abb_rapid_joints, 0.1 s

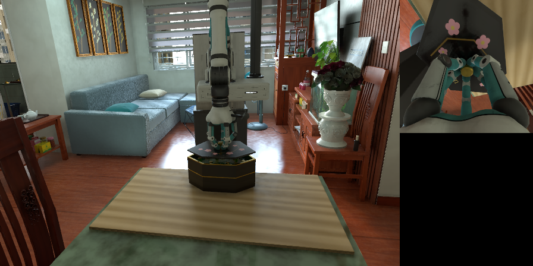R joints 3 22 134 1 24 83, 429 -15 164, 0 0 -100, 6 -100 0, 16, tips 0 -15 145, 14 -5 146, 10 14 146, -10 13 146, -14 -5 146. Torso joints 719. Base. Camera 1360 -49 514, -95 -5 -31, -3 100 -5
MoveAbsJ [2.6,21.8,134.0,0.7,24.0,83.3], vmax, fine, tool0;
g_MoveTo 16.2;
Set_thumb [0.0,-15.3,145.0];
Set_index [14.5,-5.2,145.8];
Set_middle [10.0,13.6,145.7];
Set_ring [-9.5,13.1,145.5];
Set_little [-13.7,-4.6,145.6];
Set_torso [718.6];
Set_base [0.0,0.0,0.0];

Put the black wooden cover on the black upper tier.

MoveAbsJ [2.5,22.6,133.8,0.7,23.5,83.4], vmax, fine, tool0;
g_MoveTo 1.8;
Set_thumb [0.0,-7.6,140.4];
Set_index [1.1,-0.3,138.1];
Set_middle [2.2,3.1,138.9];
Set_ring [-1.6,2.2,137.7];
Set_little [-1.6,-1.5,138.7];
Set_base [-0.1,-0.1,0.0];
